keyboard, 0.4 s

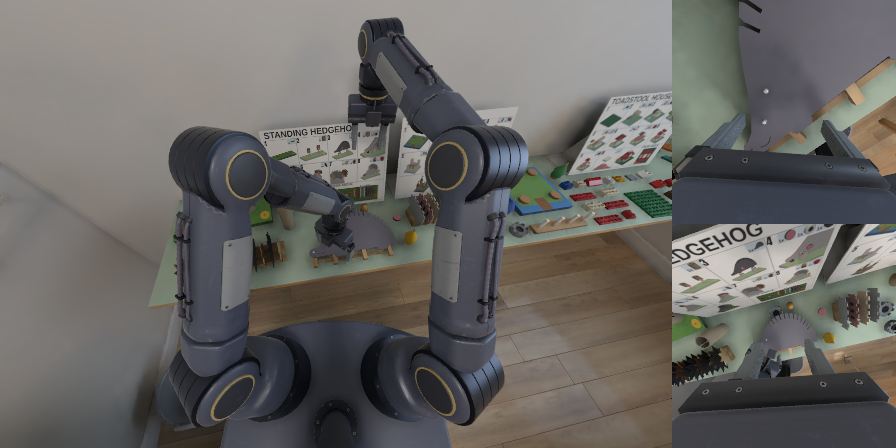R 84 371 529, 0 100 0, 100 0 0, 58. L -6 655 368, 0 100 0, 80 0 -61, 110. Base. Head 0 54. Camera 683, 0 82 58, 100 0 0

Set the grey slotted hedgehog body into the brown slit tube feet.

L> f7
